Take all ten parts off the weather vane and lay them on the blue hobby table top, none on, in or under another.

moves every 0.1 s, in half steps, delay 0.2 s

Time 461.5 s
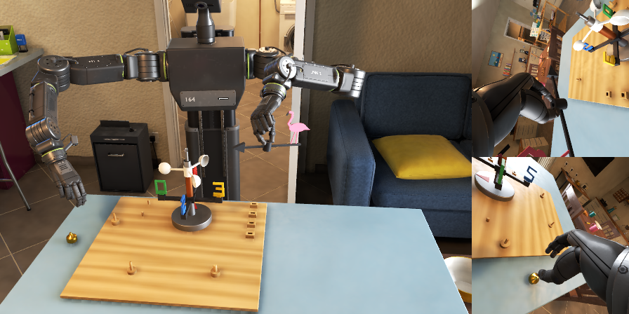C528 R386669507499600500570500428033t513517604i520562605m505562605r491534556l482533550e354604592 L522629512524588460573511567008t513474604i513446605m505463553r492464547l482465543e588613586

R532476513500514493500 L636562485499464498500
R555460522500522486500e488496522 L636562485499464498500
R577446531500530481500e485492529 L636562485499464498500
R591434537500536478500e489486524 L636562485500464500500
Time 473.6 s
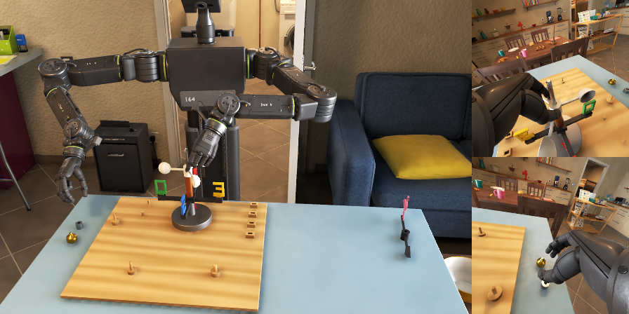C528 R384672516534587464446487417034t513516604i520563605m505563606r492533554l482533549e345613614 L465651520450587501510504599010t512476604i513445605m505463558r492467552l482467547e562623565

L502428503m500500497r500500498l500499498e501456494
L501414504
R501498502 L501406504
L502406503m500499499r500499499l500499499
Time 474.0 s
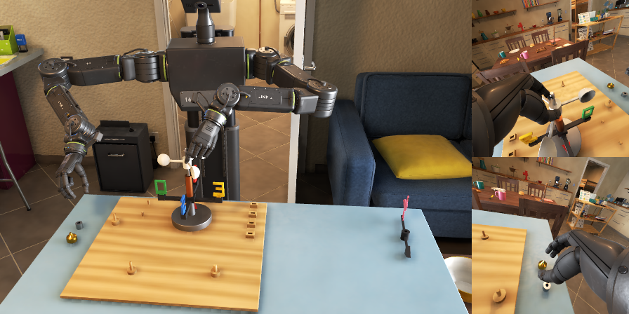C528 R385669516535587464446487417034t513516604i520563605m505563606r492533555l482533550e345612614 L465643520450587501509504599010t512477604i513445605m505463555r492467550l482466545e562619564

L502416503
L502440503
hold
Lt500492498i501508498r499499499
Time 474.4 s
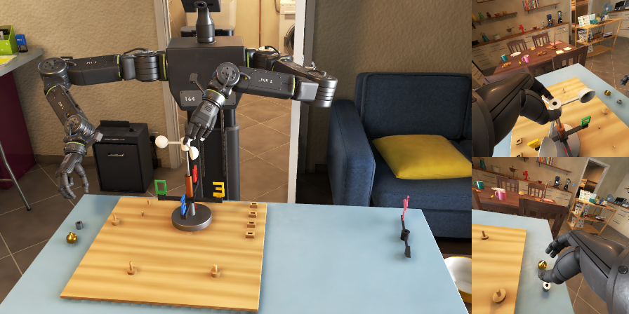C528 R385669516535587464446487417034t513516604i520563605m505563606r492533555l482533550e345612614 L465629520450587501509504599010t512477604i513445605m505462554r492466549l482465544e561611563

hold
hold
hold
hold
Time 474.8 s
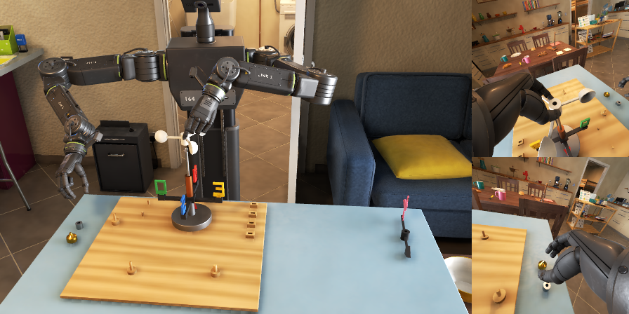C528 R385669516535587464446487417034t513516604i520563605m505563606r492533555l482533550e345612614 L465626520450587501510504599010t512476604i513445605m505462554r491465548l482465544e560609563

R504496502
hold
hold
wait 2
Rt500501500i500499500m500499500 L526498485500494500500
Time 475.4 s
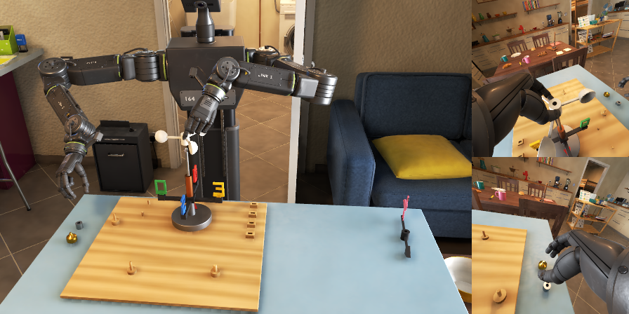C528 R385669516535587464446487417034t513516604i520563605m505563606r492533555l482533550e345612614 L465626520450587501510504599010t512476604i513445605m505462554r491465548l482465544e560609563

L555496467500488500500
L588494445500482500500e541500526
R504498502 L608494432498478501500e548498531
L620492424498476501500e547496532
L625494421500474500500
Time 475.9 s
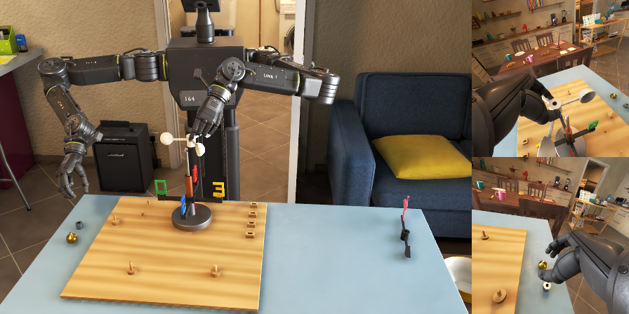C528 R385669516535587464446487417033t513517604i520562605m505562606r492533555l482533550e345612614 L471626515450587499505504600010t512476604i513445605m505462554r491465548l482465544e564610565

L625500421500474500500
R505496504 L626512423500472500500
R526486507500498500500 L623530425499472498500
R554474510500494500500 L618548428499472498500t502492499r500499499
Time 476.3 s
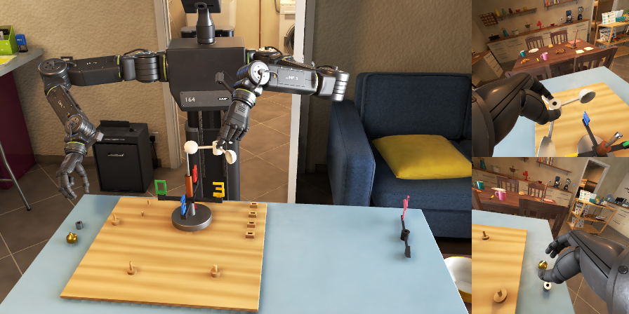C528 R385669516535587464446487417032t513517604i520562605m505562605r492533555l482533550e345612614 L490625502450586492491504600010t512476604i513445605m505462554r491465548l482465544e571609570

R585462514501488502500 L608568432499474498500
R606454517501484502500e512482456 L602586436498474501500e511530510
R620448520501482502500e517474446 L593600442498474501500
R624444522501482502500e524474434 L588608445499472498500
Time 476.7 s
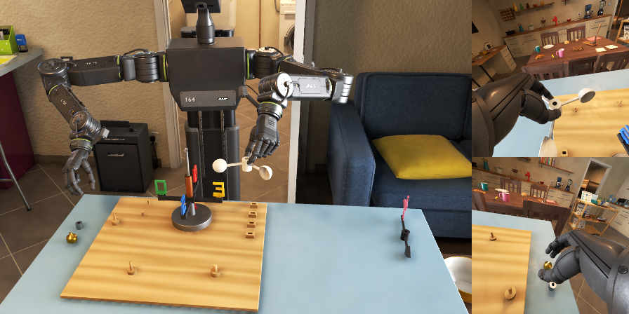C528 R392666517535587465448487415032t513517604i520562605m505562605r492533555l482533550e346612612 L509632489452587485477504597010t513476605i513445605m505462554r491464547l482465544e575613573

R627444523502482503500e526472430 L583610448499472498500
R627444523501482502500e537470421 L582614449499474498500
R630450520501482502500 L578618452500474500500
R632456519501482502500 L573620455498474501500
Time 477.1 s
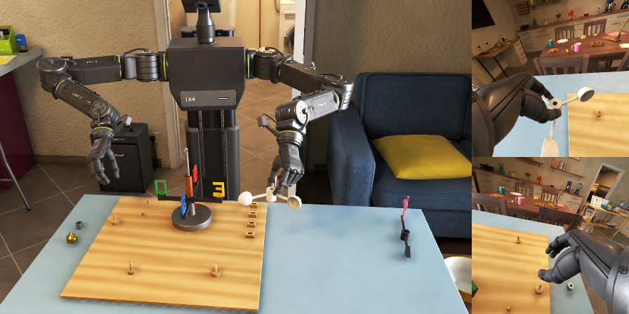C528 R411658520537588469457487411032t513517604i520562605m505562605r492533555l482533550e348608603 L523648479455587478463504593010t513476605i513445605m505462554r491464547l482465544e576618574

R636470514501482502500 L560622464497474499500
R638480510501482502500e577470398 L546622472499472498500
R636494504501482502500e591474398 L527620483499474498500
R634506501501482502500e597482403 L513616491499474498500
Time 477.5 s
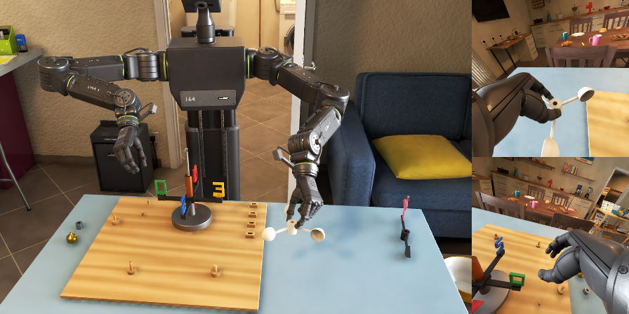C528 R432651522539588474466488407032t513517604i520562605m505562605r492533555l482533550e356603588 L535667470458586472450504587010t513476605i513445605m505462554r491464547l482465544e572626573

R617514500501484502500e592494418 L505596497499480498500t500492498
R595514500501486502500e578500437 L500572500499486498500
R560510501 L497550502
L496538505
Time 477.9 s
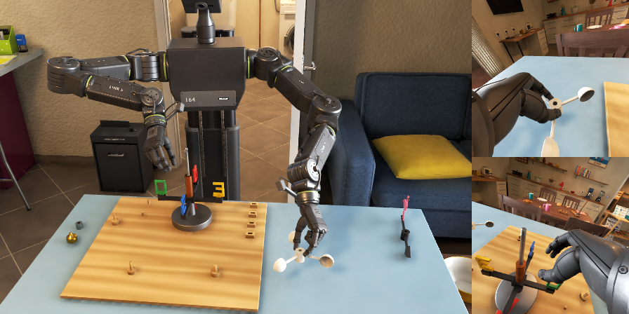C528 R454651521540589478475488404032t513517604i520562605m505562605r492533555l482533550e370600572 L539686467463587467439504579010t513476605i513445605m505462554r491464547l482465544e566635571

L498522504498498501500
hold
hold
hold
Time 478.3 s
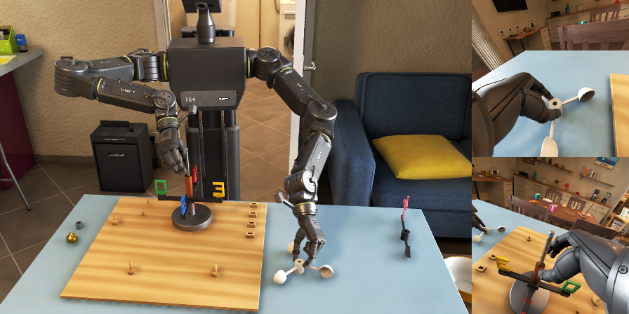C528 R461653521540589480478488403032t513517604i520562605m505562605r492533555l482533550e376600567 L539693467464587465437504577010t513476605i513445605m505462554r491464547l482465544e563638571

hold
hold
hold
R497500499
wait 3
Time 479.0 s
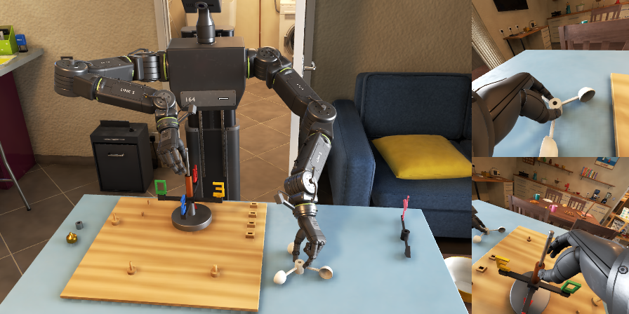C528 R461653521540589480478488403032t513517604i520562605m505562605r492533555l482533550e376600567 L539693467464586465436504577010t513476605i513445605m505462554r491464547l482465544e563639571

hold
R504514502 Lt500496499i501504499
R507528500 Lt500499500i500501500
R510538501 Lt500501500i500499500
R512540500t500503500i500498500m500497500 L498498501t500502500i500498500
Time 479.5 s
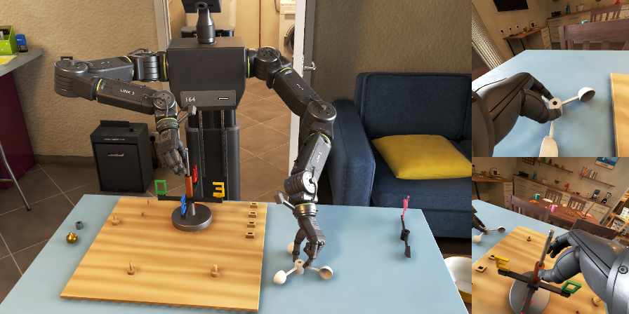C528 R461654521540589480479488403032t513517604i520562605m505562606r492533555l482533550e376600567 L539693467464586465436504577010t513476605i513445605m505462554r491464547l482465544e563639571

R510536501t500508500i500492500m500491500 Lt500502500i500498500
R510534501t500512500i500489500m500488500 L499492503t500503500i500497500
R506522501t500502500i500499500m500498499 L505474508t500509500i500493500m500501503r500500501l500500501
Rt500507498i500498499m500497498r500501499l500500499 L508450516t500507500i500495500m500500505r500502505l501502503
